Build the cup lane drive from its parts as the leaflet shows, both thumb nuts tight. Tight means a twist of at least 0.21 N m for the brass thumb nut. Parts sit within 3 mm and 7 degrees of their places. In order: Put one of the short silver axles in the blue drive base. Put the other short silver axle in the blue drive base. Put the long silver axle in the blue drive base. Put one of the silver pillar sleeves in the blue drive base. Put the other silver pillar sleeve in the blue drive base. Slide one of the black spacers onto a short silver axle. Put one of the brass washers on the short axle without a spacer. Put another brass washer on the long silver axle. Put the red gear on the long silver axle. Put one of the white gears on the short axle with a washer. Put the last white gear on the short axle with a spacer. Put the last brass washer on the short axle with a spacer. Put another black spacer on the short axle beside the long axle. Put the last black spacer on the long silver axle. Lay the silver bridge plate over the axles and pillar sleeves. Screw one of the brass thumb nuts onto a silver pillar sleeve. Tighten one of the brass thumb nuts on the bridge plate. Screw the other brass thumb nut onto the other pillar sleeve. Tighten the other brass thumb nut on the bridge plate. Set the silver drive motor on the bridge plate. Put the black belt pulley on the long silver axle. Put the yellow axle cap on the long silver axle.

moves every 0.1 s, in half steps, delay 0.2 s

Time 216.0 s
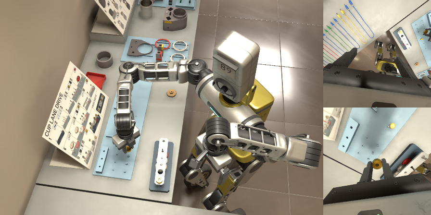C554 R463843443500600500571500570026e463798515 L537757377500600500448500585110e603730375

R557500526502420499500
R554500525502420499500
R555500527500418500500
R555500527499418498500
R555500527502418499500
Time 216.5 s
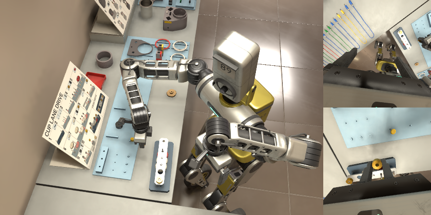C554 R479843450500600500501500600026e464798520 L537757377500600500448500585110e603730375

R555500527502418499500e501494502
R554502525500420500500
R551508524500424500500
R546518522502434499500
R529526512501458497500
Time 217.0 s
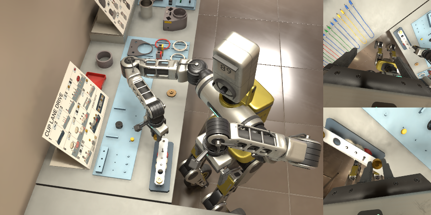C554 R494843458500600500429500571026e464798522 L537757377500600500448500585110e603731375

R511528504499484498500
R501518502
R501506502500500500500
R500500500
hold
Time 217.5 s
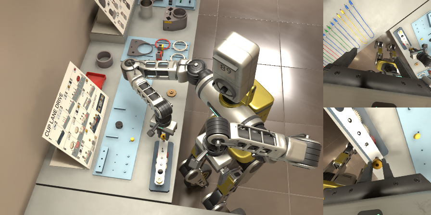C554 R501849461500600500410500543026e465802523 L537757377500600500448500585110e603731375

hold
R499500498
R500504496
R500508496
R499508498
R500508500
R500508500
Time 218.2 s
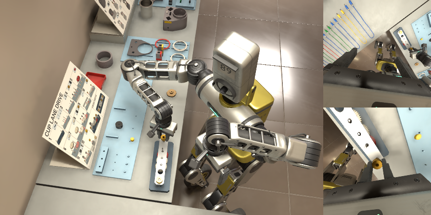C554 R501850460500600500410500543026e465802522 L537757377500600500448500585110e603731375

R500508500
R500510500
R500512500
R500508500
R500506500
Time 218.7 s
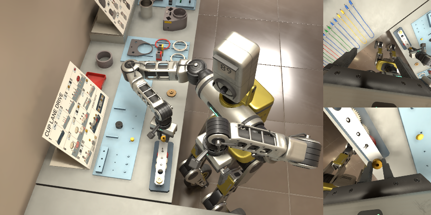C554 R501853460500600500410500543026e465804522 L537757377500600500448500585110e603731375

hold
hold
R499500498500506500500
R499500498498518501500
R499500498498554501500
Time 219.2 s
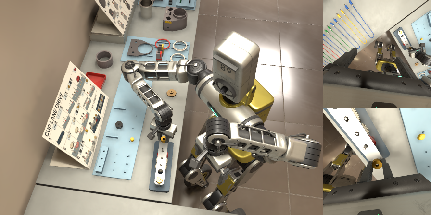C554 R501854460500600500410500544026e465804522 L537757377500600500448500585110e603731375

R499500498500590500500
R499500498500604500500
R499500498500606500500e501502502
R499500498500608500500
R499500498500608500500
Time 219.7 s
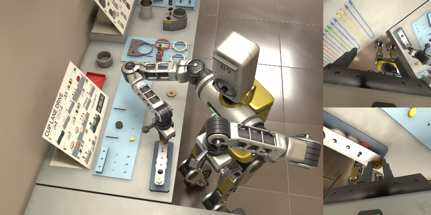C554 R501854460500600500450500587026e465806522 L537757377500600500448500585110e603731375

R499500498500606500500
R499500498500606500500
R499500498500608500500
R499500498500608500500
R499500498500606500500e500502500
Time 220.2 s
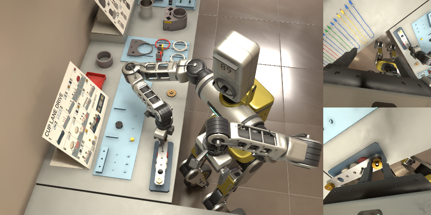C554 R501854460500600500557500582026e466808523 L537757377500600500448500585110e603730375

R499500498500606500500
R499500498500608500500
R499500498500608500500
R499500498500606500500
R499500498500606500500
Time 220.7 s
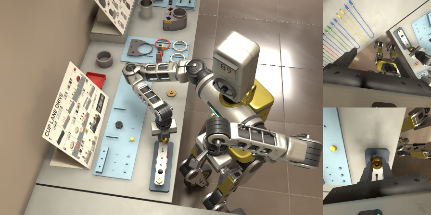C554 R501854460500600500600500494026e466810523 L537757377500600500448500585110e603730375

R499500498500608500500
R499500498500608500500
R499500498500606500500e501504497
R499500498500606500500e496484500
R499500498500608500500
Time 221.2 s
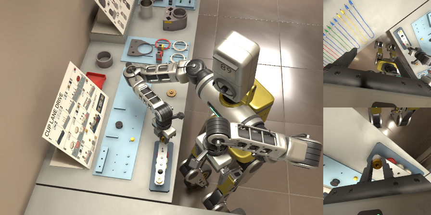C554 R501854460500600500556500417026e467813523 L537757377500600500448500585110e603730375

R499500498500608500500e499500498
R497500499500606500500
R497500499500598500500
R497500499500562500500
R499500498500522500500
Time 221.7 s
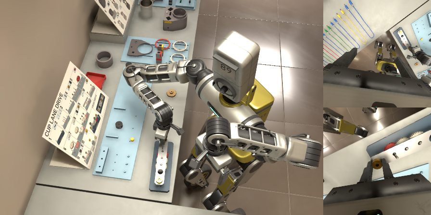C554 R501854460500600500450500413026e467813522 L537757377500600500448500585110e603730375

hold
hold
R497500499500494500510
R497500499500482500509
R499500498500446500500
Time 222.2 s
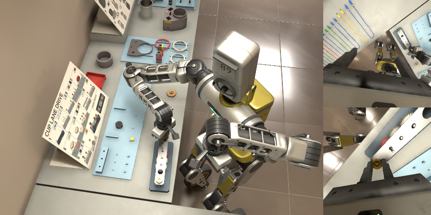C554 R501854460500600500435500424026e467813522 L537757377500600500448500585110e603730375

R502500499500410500500
R501500502500396500500e496484502
R501500502500396500500
R500500500500396500500
R500500500500394500500
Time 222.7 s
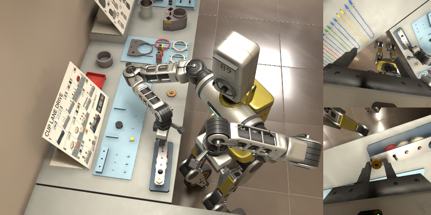C554 R501854460500600500489500401035e466811522 L537757377500600500448500585110e603730375

R500500500500394500500
R500500500500394500500
R500500500500394500500
R500500500500396500500
R500500500500396500500e497488503
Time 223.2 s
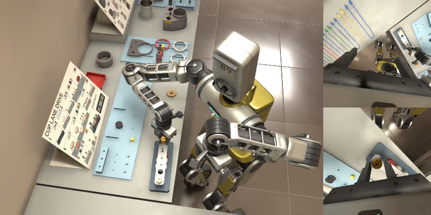C554 R501854460500600500578500438035e466809522 L537757377500600500448500585110e603730375

R500500500500394500500
R500500500500394500500
R500500500500396500500
R500500500500396500500
R500500500500394500500
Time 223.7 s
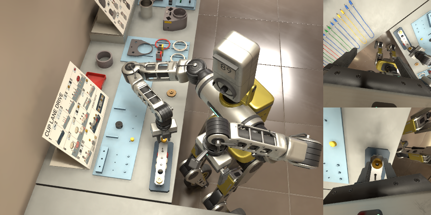C554 R501854460500600500594500533035e465807522 L537757377500600500448500585110e603730375

R500500500500394500500
R500500500502394499500e496486500
R500500500502394499500
R500498500500396500500
R500500500500396500500
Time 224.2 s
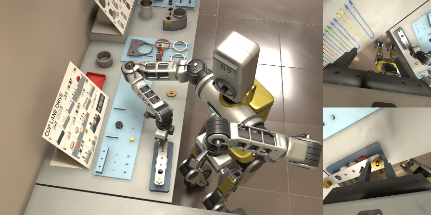C554 R501854460500600500512500599035e465804522 L537757377500600500448500585110e603730375

R500500500500394500500
R500500500500394500500
R500500500500394500500
R500500500500394500500e498486501
R498500501500396500500
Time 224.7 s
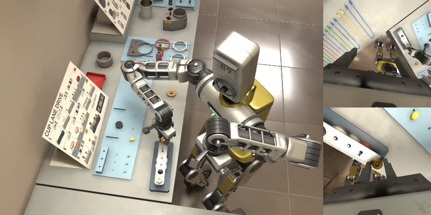C554 R501854460500600500429500571035e465803522 L537757377500600500448500585110e603730375

R500500500500396500500
R500500500500402500500
R500500500500438500500
hold
hold
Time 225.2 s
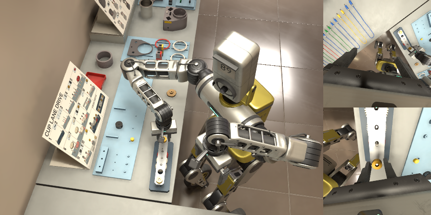C554 R501854460500600500403500475035e464800523 L537757377500600500448500585110e603730375

hold
R500500500500506500465
R500500500500518500500
R500500500500552500500
R499500498500588500500
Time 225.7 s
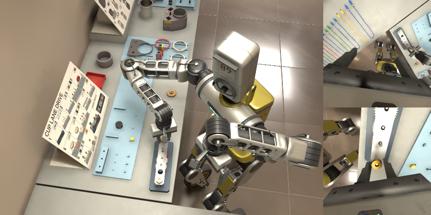C554 R501854460500600500404500473027e464800523 L537757377500600500448500585110e603730375

R499500498500602500500
R500500500500606500500
R500500500500606500500e500500500
R500500500500604500500
R500500500500606500500
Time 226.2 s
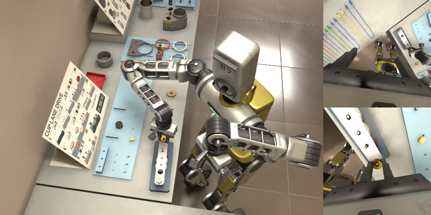C554 R501854460500600500418500557026e465802523 L537757377500600500448500585110e603730375

R499500498500606500500
R499500498500604500500
R499500498500600500500
R499500498500576500500
R499500498500550500500
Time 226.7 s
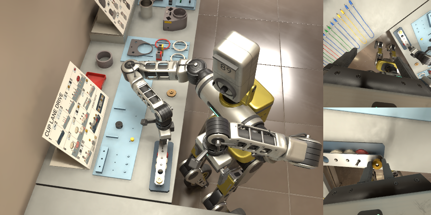C554 R501854460500600500493500600026e465804523 L537757377500600500448500585110e603730375

R499500498500538500500
R499500498500534500500
R499500498500534500500
R499500498500540500500e499494498
R499500498500564500500
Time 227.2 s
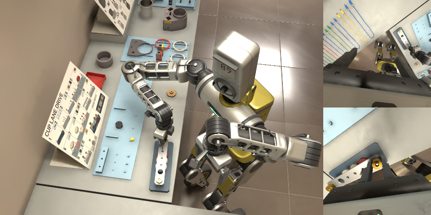C554 R501854460500600500544500590026e465805523 L537757377500600500448500585110e603730375

R499500498500590500500
R499500498500604500500
R499500498500606500500
R499500498500606500500
R499500498500606500500
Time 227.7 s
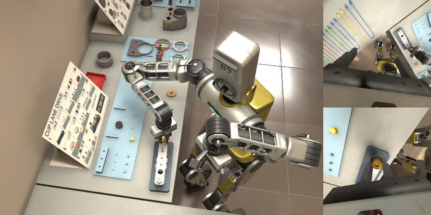C554 R501855460500600500595500531026e465807523 L537757377500600500448500585110e603730375

R499500498500604500500
R498500496500604500500e500504500
R498500496500606500500
R498500496498606501500
R498500496498606501500
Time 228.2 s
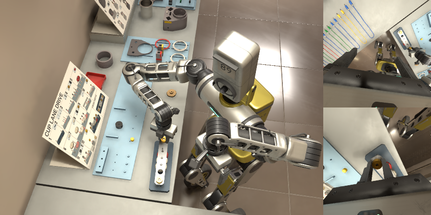C554 R501855460500600500584500445026e466809523 L537757377500600500448500585110e603730375

R499500498500606500500
R499500498500606500500
R497500499500606500500e502504499
R497500499500604500500
R497500499501598502500
